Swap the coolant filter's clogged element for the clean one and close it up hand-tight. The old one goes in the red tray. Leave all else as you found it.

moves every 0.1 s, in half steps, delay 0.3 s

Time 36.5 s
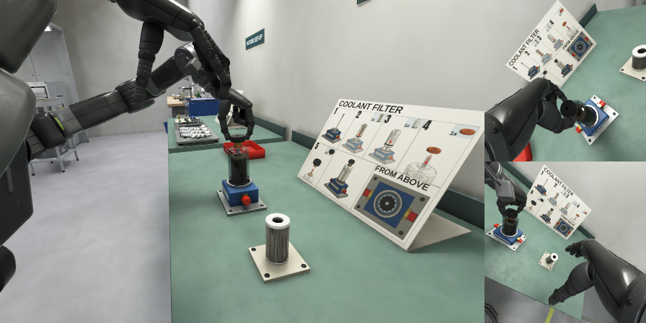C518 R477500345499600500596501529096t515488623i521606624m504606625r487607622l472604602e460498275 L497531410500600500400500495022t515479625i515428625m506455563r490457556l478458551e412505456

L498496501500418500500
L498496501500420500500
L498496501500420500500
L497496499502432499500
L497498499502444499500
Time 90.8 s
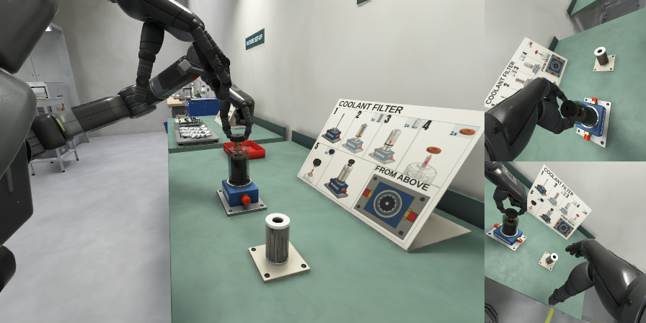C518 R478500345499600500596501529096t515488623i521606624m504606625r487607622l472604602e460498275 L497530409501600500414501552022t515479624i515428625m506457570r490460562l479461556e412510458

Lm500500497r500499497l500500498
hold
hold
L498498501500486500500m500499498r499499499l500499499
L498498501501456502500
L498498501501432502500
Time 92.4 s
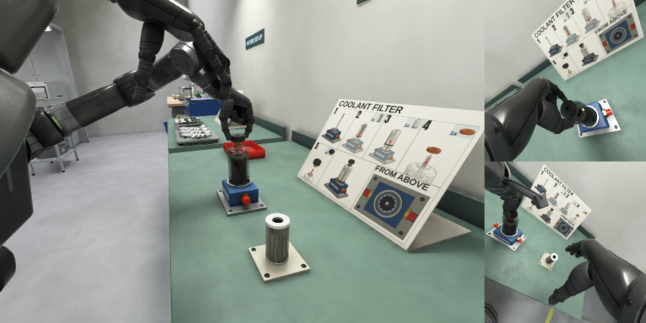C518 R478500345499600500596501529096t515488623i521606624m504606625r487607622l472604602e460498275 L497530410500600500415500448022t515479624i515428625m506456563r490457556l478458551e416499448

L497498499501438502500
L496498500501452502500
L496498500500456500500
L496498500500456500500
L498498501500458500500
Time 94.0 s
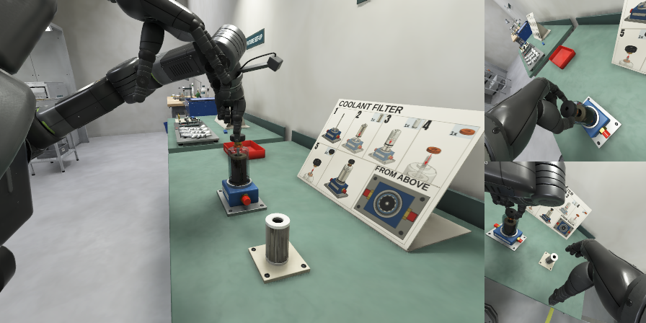C518 R478500345499600500596501529096t515488623i521606624m504606625r487607622l472604602e460498275 L496530410500600501498501400022t514480624i515429625m506456563r490457556l478458551e427494421

hold
hold
hold
hold
hold
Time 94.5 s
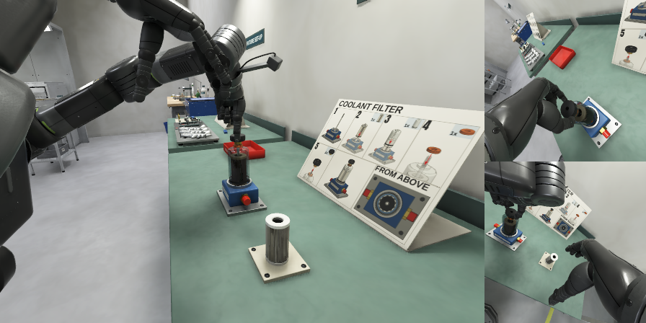C518 R478500345499600500596501529096t515488623i521606624m504606625r487607622l472604602e460498275 L496530410500600501498501400023t515480625i515429625m506455563r490457556l478458551e426493421

hold
hold
Lt501487498
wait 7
Lt501494499i501506499
Lt500501500i500501500
Li500499500
Lt500501500i500498500
Lt500502500i500498500
Lt500502500i500497500
Lt500502500i500498500
Lm500501504r500501502l500501501
Lt501500500m500501506r500502506l501502505
Lr500501505l500502504
Lt500499500m500500506r500501503l501502504
Lm500500505r500502503l500501504
Lm500501505r500502504l501501504
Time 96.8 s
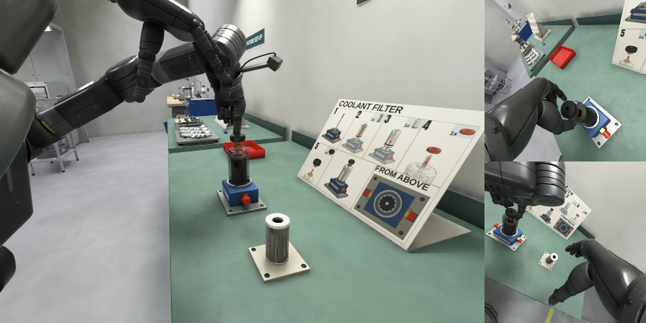C518 R478500345499600500596501529096t515488623i521606624m504606625r487607622l472604602e460498275 L496530410500600501498501400028t515483625i515424625m506456566r490458558l478459552e426493421

Ll500500503
L496498502500504500500
L496498502500520500500r500499501
L496498502500540500500r500499501
L496498502500550500500r500499501
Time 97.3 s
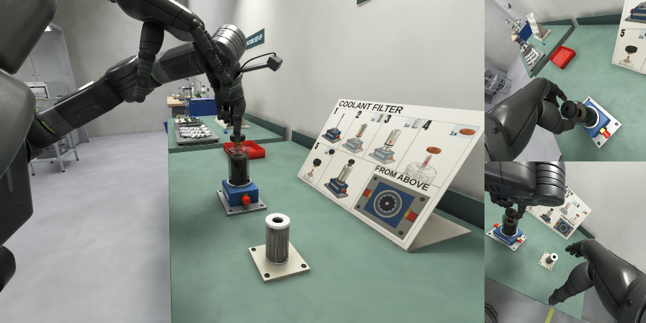C518 R478500345499600500596501529096t515488623i521606624m504606625r487607622l472604602e460498275 L496530410500600501498501400027t515483625i515424625m506457574r490461564l479461559e426493421

L496498502499554498500
L497498499497558499500
L497496499498564501500
L496496500500568500500
L496498502499568498500
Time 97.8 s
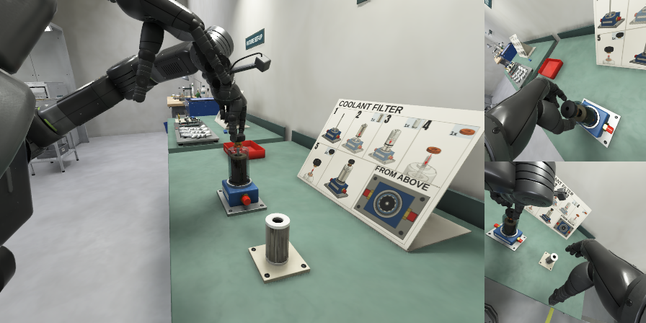C518 R477500345499600500596501529096t515488623i521606624m504606625r487607622l472604602e460498275 L496530411500600501467501406027t515483625i515424625m506457574r490460566l478461559e423492430

L496498502499566498500
L498498501500558500500
L498498501500536500500
hold
hold
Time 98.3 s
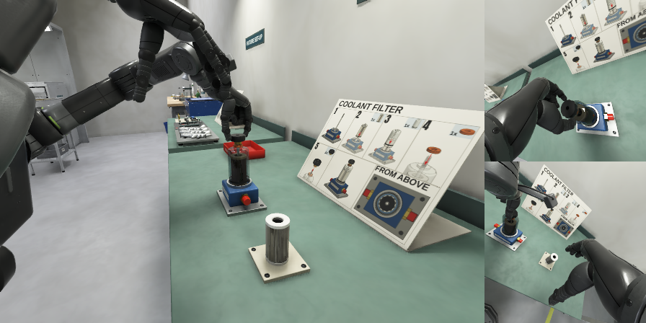C518 R477500345499600500596501529096t515488623i521606624m504606625r487607622l472604602e460498275 L496530410500600500421501439027t515483625i515424625m506457574r490460566l478461559e416495445

hold
L499498498
hold
hold
hold
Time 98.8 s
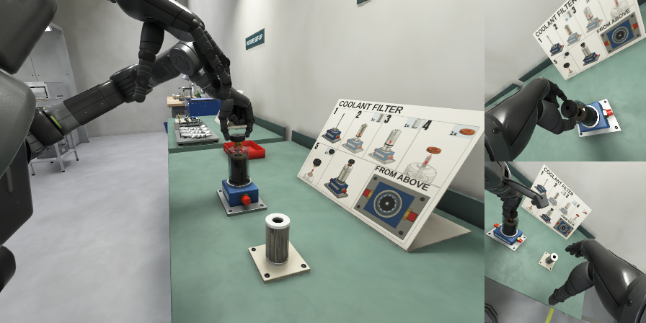C518 R478500345499600500596501529096t515488623i521606624m504606625r487607622l472604602e460498275 L496530410500600500412501452027t515483625i515424625m506457574r490460566l478461559e414496449

Lt500495500i500504500
Lt500494500i500505500
Li500505500
Lt500498500i500501500
Lt501494499i501505499m500500499
Lt501490498i501510498m500500497r500500497l501499498
Lt501487497i501512497
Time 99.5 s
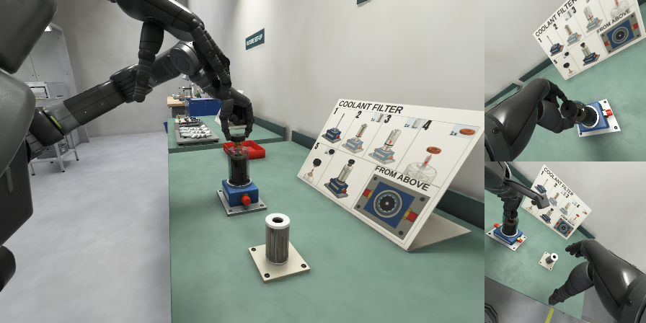C518 R477500345499600500596501529096t515488623i521606624m504606625r487607622l472604602e460498275 L497530410500600500412500452023t515480625i515427625m506457573r490460566l478461559e414496448

Lm500500497r500500497l501499497
Li501512498m500500497r500500497
Lt501487498m500500497r500500497l500500498
Lm500500497r500500497l500500498
Lm500500497r500500497l500500498
hold
Lm500500497r500499497l500499498
hold
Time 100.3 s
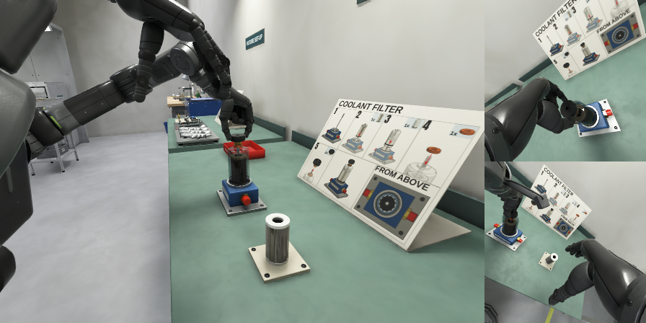C518 R477500345499600500596501529096t515488623i521606624m504606625r487607622l472604602e460498275 L497530410500600500412501452022t515479625i515428625m506457568r490460561l479460555e414496448

hold
L498498501500492500500m500499498r499499499l500499498
L498498501500468500500
L498498501500446500500
L497498499500436500500t501487497m500499499r500498499
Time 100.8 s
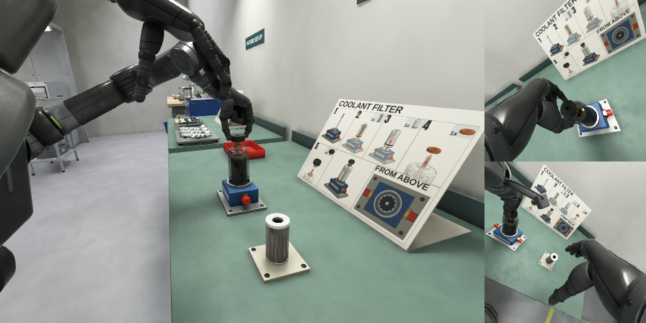C518 R477500345499600500596501529096t515488623i521606624m504606625r487607622l472604602e460498275 L497530410500600500413500452022t515479625i515428625m506457564r490459557l478459552e414496448

L497496499500434500500
L497496499500432500500
L497496499500434500500
L496498500503440501500
L496498500503446501500
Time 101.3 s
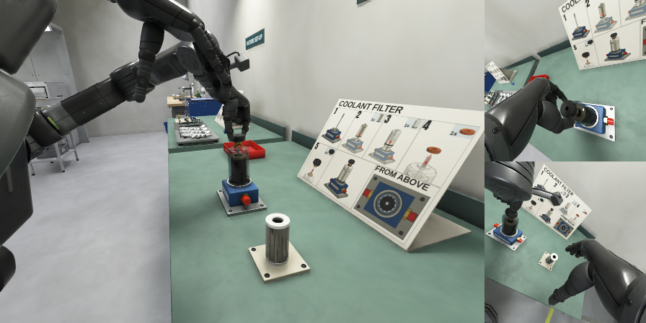C518 R478500345499600500596501529096t515488623i521606624m504606625r487607622l472604602e460498275 L496530410500600500444500417023t514479624i515428625m506455562r490457556l478458551e419494439

L497498499500446500500
L498498501500456500500
L496496502500476500500
L496496502
hold
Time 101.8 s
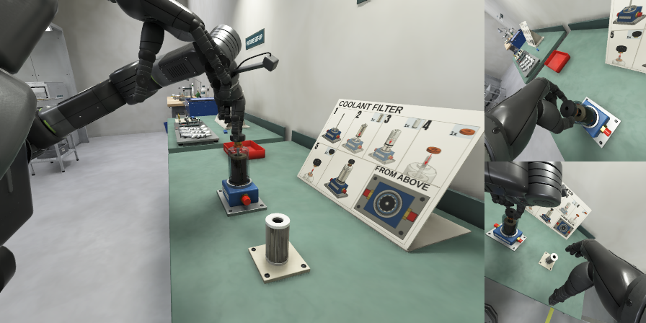C518 R478500345499600500596501529096t515488623i521606624m504606625r487607622l472604602e460498275 L496530410500600500492500400022t514479624i515428626m506455562r490457556l478458551e426496425

hold
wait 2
Le497492495
L496494502t503487498
hold
L496498502
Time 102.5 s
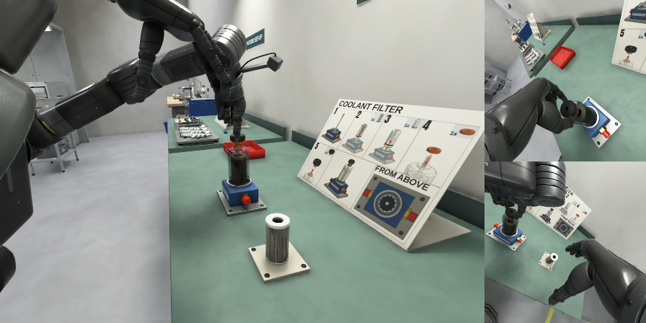C518 R478500345499600500596501529096t515488623i521606624m504606625r487607622l472604602e460498275 L496530410500600501498501400022t514479624i515428626m506455562r490457556l478458551e427495421

hold
hold
hold
hold
hold
hold
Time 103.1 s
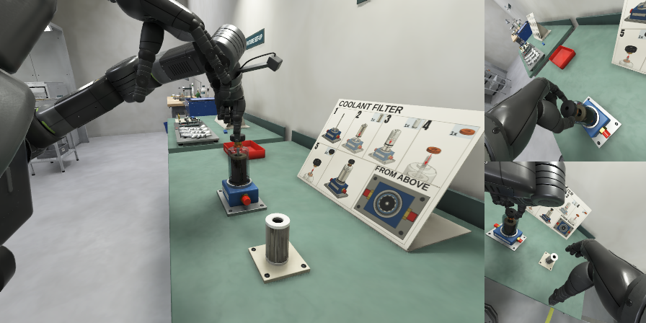C518 R478500345499600500596501529096t515488623i521606624m504606625r487607622l472604602e460498275 L496530410500600501498501400022t515479625i515428626m506455562r490457556l478458551e426494421

hold
hold
hold
L498498501
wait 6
Lt501492499i501507499
Lt500499500i500501500
Lt500501500i500499500
Lt500501500i500498500
Lt500502500i500498500
Lt500502500i500498500
Lt500503500i500497500
Li500498500m500501503r500502502l500501502
Lt501501500m500502507r500501503l500501503
Lt501499500m500501508r500502507l501502506
Li501501500m500501507r500500505l500501504
Lm500500505r500501503
Lm500500504r500500502l500500502
